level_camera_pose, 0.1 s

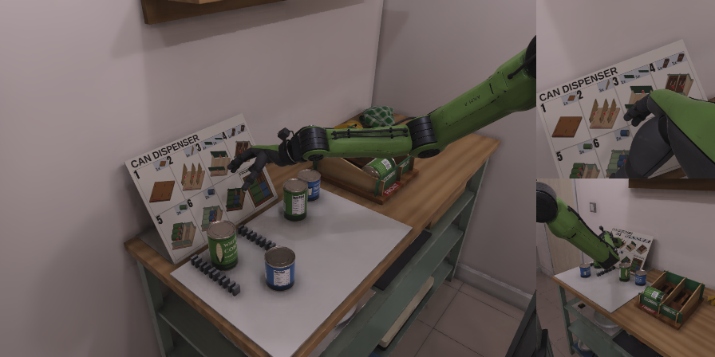R -89 539 906, -73 62 -30, -38 0 92, 92, tips 15 -7 125, 23 100 126, 6 101 126, -10 40 66. Base. Camera 1541, -1 52 86, 100 2 0
R478635477427562470462500592092t500500500i500500500m500500500r500500500 B500500500

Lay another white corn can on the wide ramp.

B500500553
